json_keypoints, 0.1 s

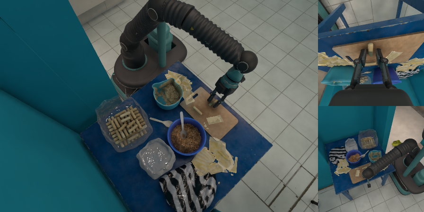R 28 621 29, 35 -2 -94, 14 99 3, 26. Camera 422 738 764, -24 -33 -91, -76 65 -4
{"arm": {"points": [-13.4, 623.5, 141.2, 24.9, 598.6, 27.9, 31.4, 644.0, 29.4]}}

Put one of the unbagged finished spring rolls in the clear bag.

{"arm": {"points": [-12.4, 623.2, 141.9, 26.6, 604.1, 28.8, 31.5, 638.2, 29.9]}}
